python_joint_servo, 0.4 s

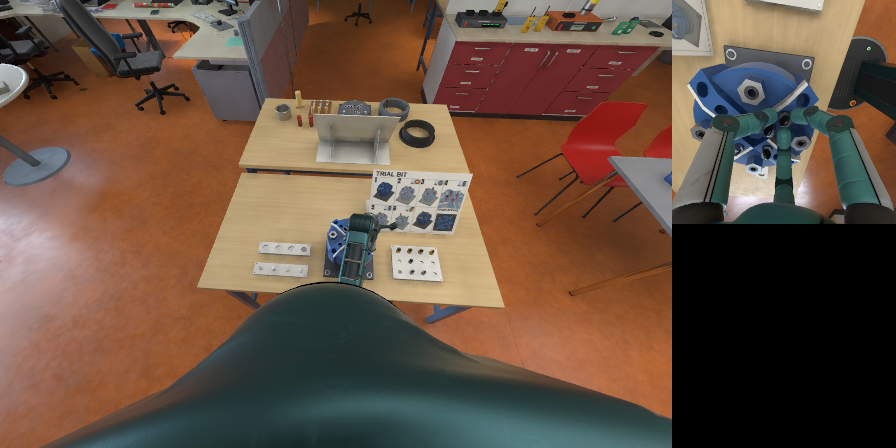R joints 18 8 102 -10 -71 -165, 466 -141 209, 0 0 -100, -85 53 0, 20, tips 0 -18 152, 16 9 152, -16 9 152. Torso joints 840. Camera 98 -7 960, 52 -5 -85, -9 -100 0
arm.servo_j([0.308, 0.147, 1.776, -0.169, -1.245, -2.888])
arm.gripper.move(0.020)
arm.move_thumb(0.000, -0.018, 0.152)
arm.move_index(0.016, 0.009, 0.152)
arm.move_middle(-0.016, 0.009, 0.152)
torso.move(0.840)

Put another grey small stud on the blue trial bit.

arm.servo_j([0.306, 0.164, 1.831, -0.167, -1.317, -2.899])
arm.move_thumb(0.000, -0.017, 0.152)
arm.move_index(0.015, 0.009, 0.152)
arm.move_middle(-0.015, 0.009, 0.152)
